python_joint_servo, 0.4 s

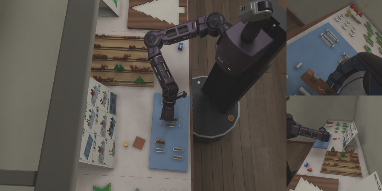R joints 71 34 -92 109 50 -52 34, 470 14 65, 2 -1 -100, 64 77 0, 5, tips 12 29 105, 20 47 105, 5 46 105, -8 34 53, -18 34 48. Torso joints 658. Base. Camera 843 269 1485, -23 -29 -93, -80 60 0
arm.servo_j([1.244, 0.590, -1.601, 1.906, 0.875, -0.910, 0.598])
arm.gripper.move(0.005)
arm.move_thumb(0.012, 0.029, 0.105)
arm.move_index(0.020, 0.047, 0.105)
arm.move_middle(0.005, 0.046, 0.105)
arm.move_ring(-0.008, 0.034, 0.053)
arm.move_little(-0.018, 0.034, 0.048)
torso.move(0.658)
base.move(0.000, 0.000, 0.000)

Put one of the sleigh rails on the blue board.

arm.servo_j([1.217, 0.501, -1.602, 1.826, 0.836, -0.907, 0.617])
arm.gripper.move(0.000)
arm.move_thumb(0.013, 0.035, 0.103)
arm.move_index(0.020, 0.044, 0.104)
arm.move_middle(0.005, 0.043, 0.104)
arm.move_ring(-0.008, 0.035, 0.050)
arm.move_little(-0.018, 0.034, 0.045)
